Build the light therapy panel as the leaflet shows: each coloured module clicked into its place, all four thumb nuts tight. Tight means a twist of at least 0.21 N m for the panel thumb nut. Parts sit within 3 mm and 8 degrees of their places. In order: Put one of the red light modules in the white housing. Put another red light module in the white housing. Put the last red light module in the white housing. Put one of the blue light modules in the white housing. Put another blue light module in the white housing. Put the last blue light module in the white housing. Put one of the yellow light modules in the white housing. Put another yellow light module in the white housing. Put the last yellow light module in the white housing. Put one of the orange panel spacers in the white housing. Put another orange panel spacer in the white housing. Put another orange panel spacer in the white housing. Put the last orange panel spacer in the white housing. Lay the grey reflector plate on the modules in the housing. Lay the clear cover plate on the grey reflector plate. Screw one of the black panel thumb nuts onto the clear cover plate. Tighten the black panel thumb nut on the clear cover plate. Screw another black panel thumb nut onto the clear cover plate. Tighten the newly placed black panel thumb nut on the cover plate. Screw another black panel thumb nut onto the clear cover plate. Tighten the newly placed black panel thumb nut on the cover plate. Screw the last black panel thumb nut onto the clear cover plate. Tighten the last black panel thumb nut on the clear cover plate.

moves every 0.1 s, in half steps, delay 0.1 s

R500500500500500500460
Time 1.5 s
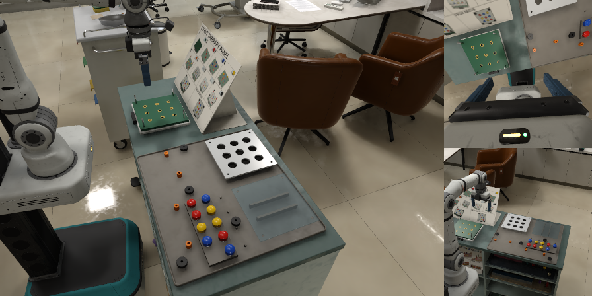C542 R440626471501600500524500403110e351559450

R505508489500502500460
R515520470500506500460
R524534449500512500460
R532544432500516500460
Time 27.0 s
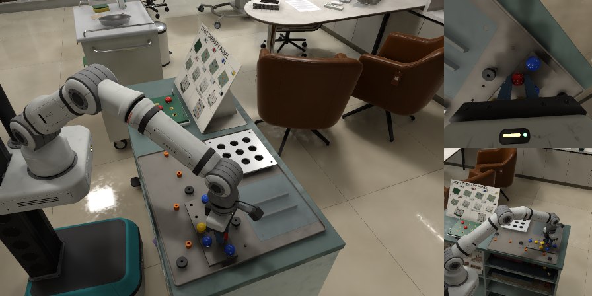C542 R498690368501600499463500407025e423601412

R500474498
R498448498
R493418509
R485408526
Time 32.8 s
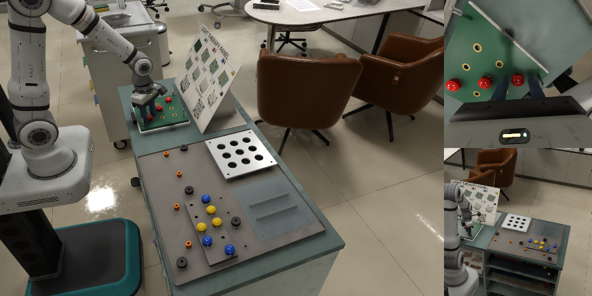C542 R426688498501600499461500408042e375563466

R500462502
R505438491
R513424474
R526436451
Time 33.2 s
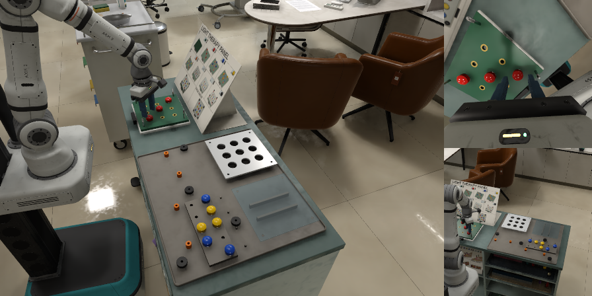C542 R428676496501600500461500408042e368561460

R541468425
R554496409
R557508405
R555510405
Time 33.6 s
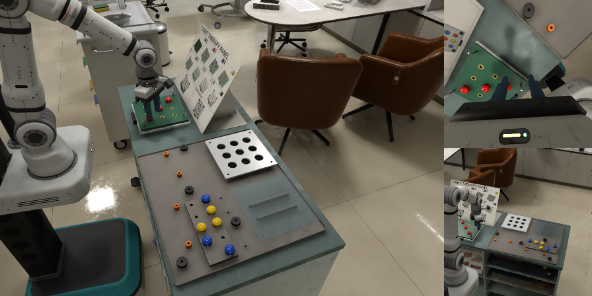C542 R437672481501600500461500408042e367561457

R552506409
R552506409498498500500
R551506407
R555506407
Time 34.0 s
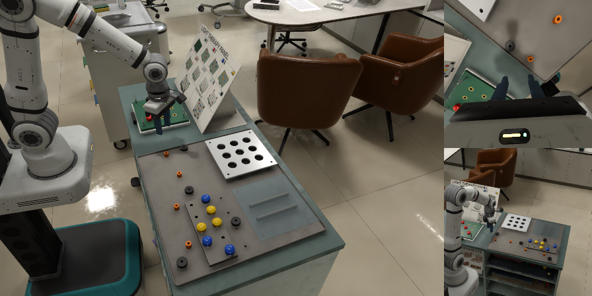C542 R448673461500600500462500408042e374562454

R559506406
R559508406
R559508406
R557506407
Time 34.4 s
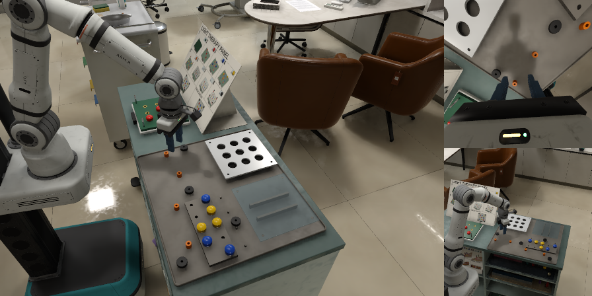C542 R462675438500600500462500407042e387566447

R555506405498498498500
R555508407
R558508409
R560508410
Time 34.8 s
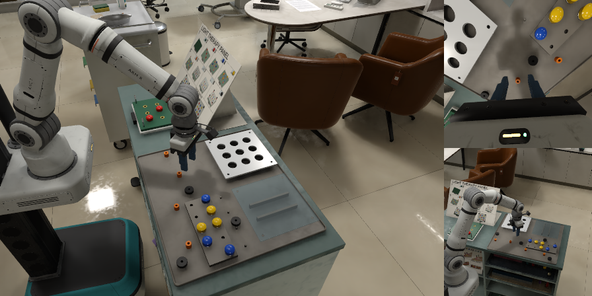C542 R473676420501600500463500407042e395570441

R558506409
R545512420
R530522446
R517520472
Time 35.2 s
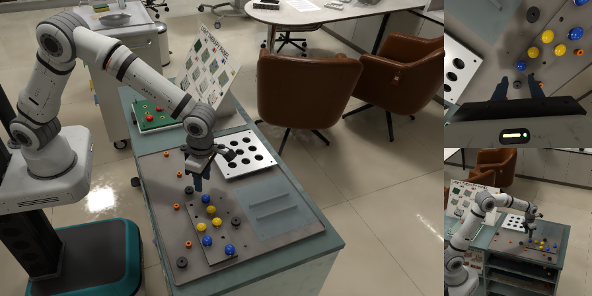C542 R484679401501600500463500407042e408579431

R507510489
R500502498
hold
hold
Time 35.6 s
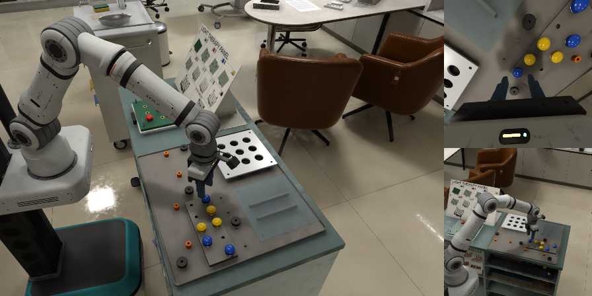C542 R485680400501600499463499407042e409580430

hold
R500520500
R500538502
R500544502
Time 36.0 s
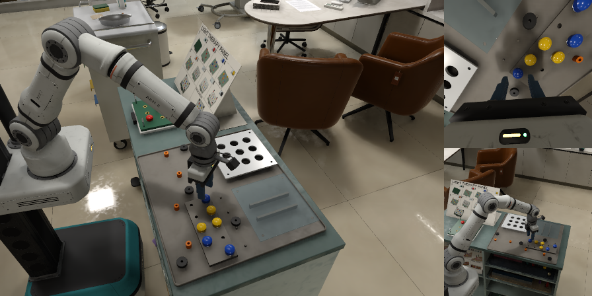C542 R485683400501600499463499407042e410581430

R500538502
R500526500
R500514498
R498506498
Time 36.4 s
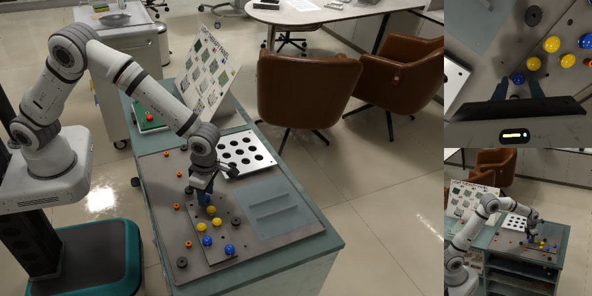C542 R485690400501600499463499407042e413583429

R498502500
hold
R500500500500500500460
R500500500500500500460
R500500500500500500460
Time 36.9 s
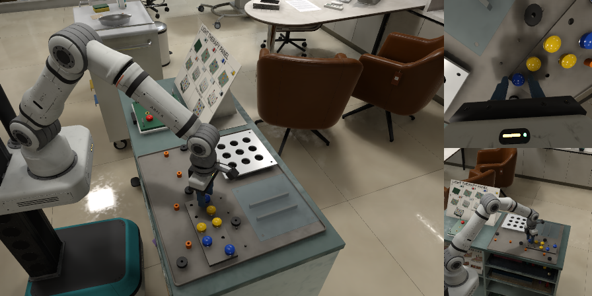C542 R485691400501600499463499407042e413583429

R500498500500500500460
hold
hold
R500496500
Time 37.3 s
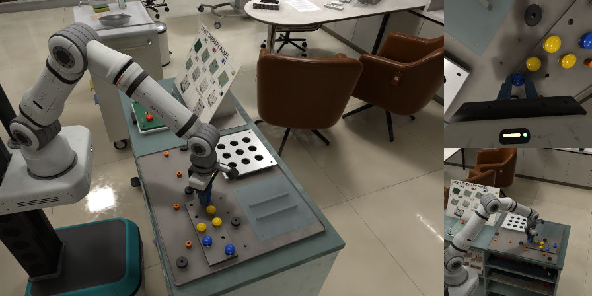C542 R485690400501600499463499407025e413583429

R500476500
R500450502
R495422511
R489408525
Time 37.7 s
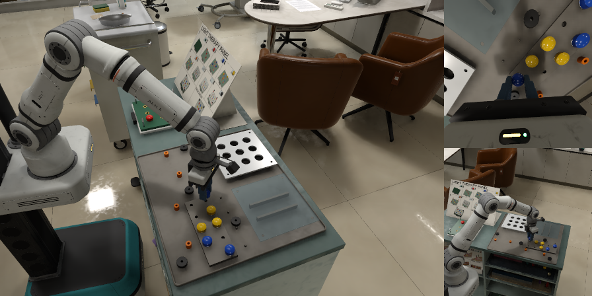C542 R485683401501600499463499407025e411582430

R477432559
R466468591
R464492603
R466502603
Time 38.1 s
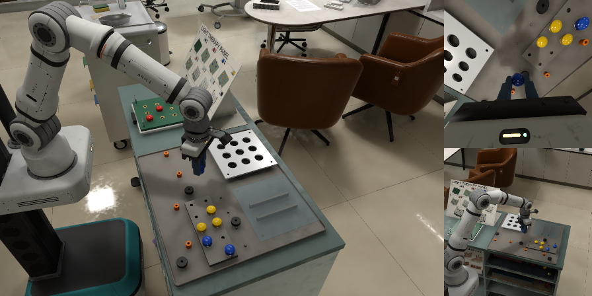C542 R480671415501600498463499407025e402574437

R466504603
R464500607
R464496607
R466496605
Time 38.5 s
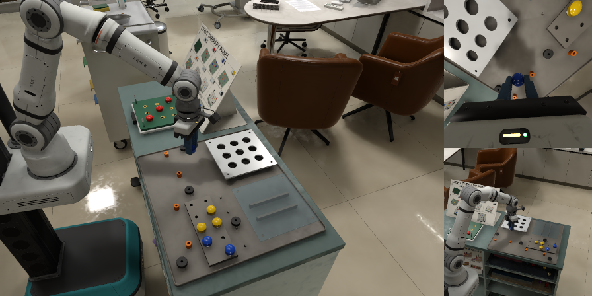C542 R471671441501600498463499407025e392568448

R468502606
R467506609502502500500
R464506607
R464502603
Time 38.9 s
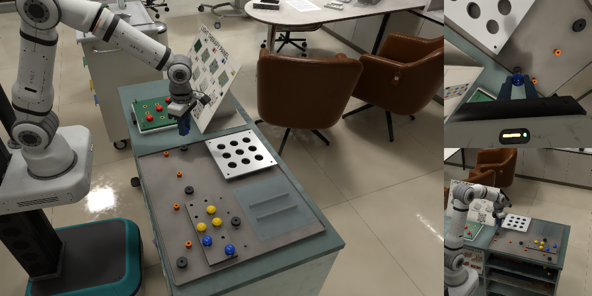C542 R465672461501600499462499407025e388567454

R466502603
R466502603
R466500603
R464496605
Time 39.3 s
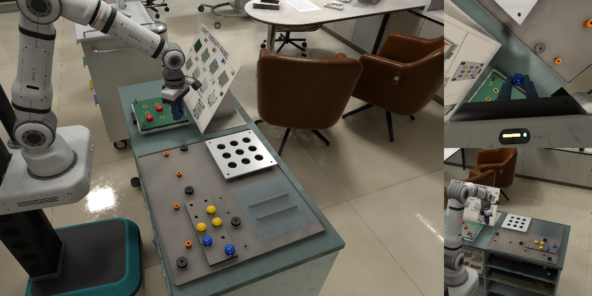C542 R457673484501600499462499407025e385566461

R466496607
R468498606
R468504603502502502500
R467512595
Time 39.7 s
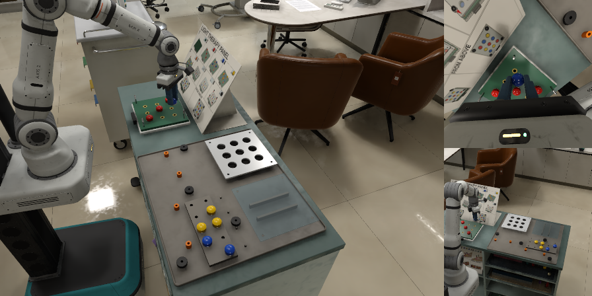C542 R449672507501600499462499408025e383566468

R477530563
R491542529
R499532508
hold
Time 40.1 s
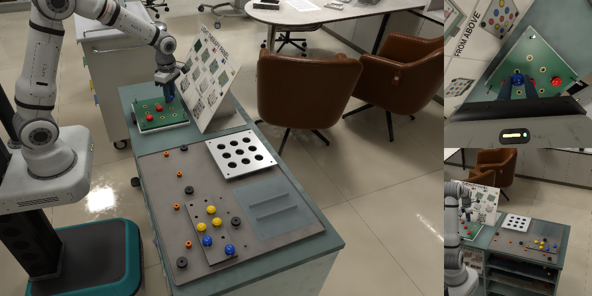C542 R445679518501600499461499408025e385569475

hold
hold
R502518500
R500534502
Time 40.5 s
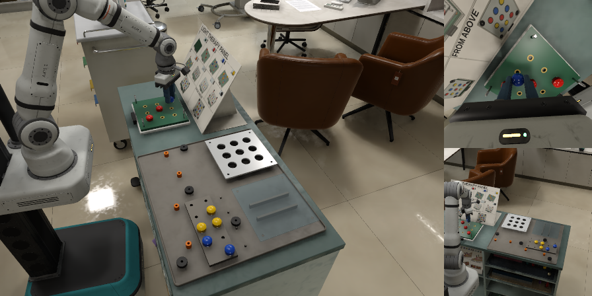C542 R445680518501600500461500408025e386569476

R500534502
R498526500
R498518500
R500516500
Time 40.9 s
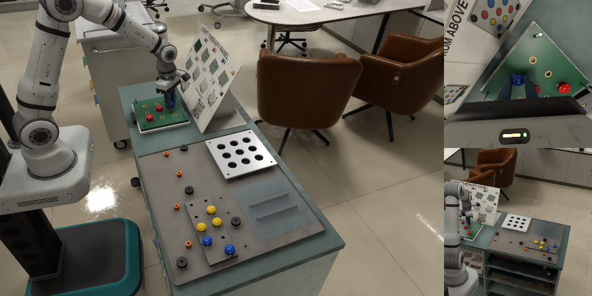C542 R445686519501600500461500408025e389571478

R500520500
R502526500
R502522500
R502518500
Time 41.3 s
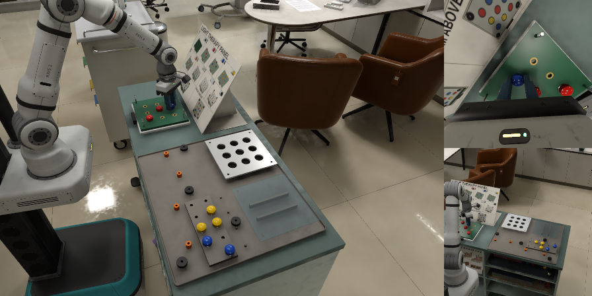C542 R445688519501600500461500408025e390572479

R502510500
R502502502
R502500502
hold
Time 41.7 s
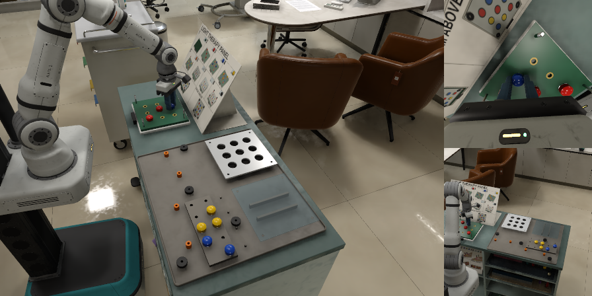C542 R445688519501600499461500408025e390572479

hold
R502500502500500500517
hold
hold
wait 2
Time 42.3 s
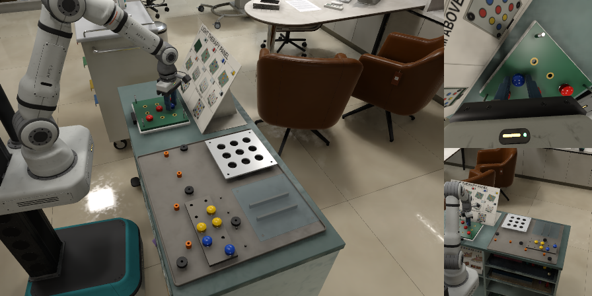C542 R445688519500600499461499408038e390572479

hold
R502486498
R502462496
R502440486
